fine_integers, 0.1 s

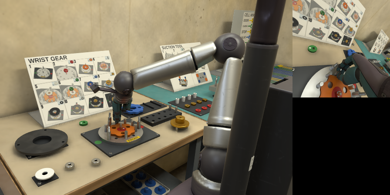R 511 38 900, 10 -1 -99, 80 -60 9, 2, tips 15 37 124, 24 56 126, 6 51 125, -10 43 56, -22 42 51. Base. Camera -242 604 1338, 68 -65 -34, -68 -73 5
51123,3814,89966,27533,13819,1308,161,1456,3693,12441,2410,5581,12628,562,5127,12474,-990,4302,5583,-2165,4196,5056,0,0,0

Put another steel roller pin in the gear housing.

51138,3781,89887,27538,13812,1299,343,1453,3482,12443,2407,5781,12626,562,5374,12471,-1003,4328,5568,-2124,4197,5048,-8,-2,-1
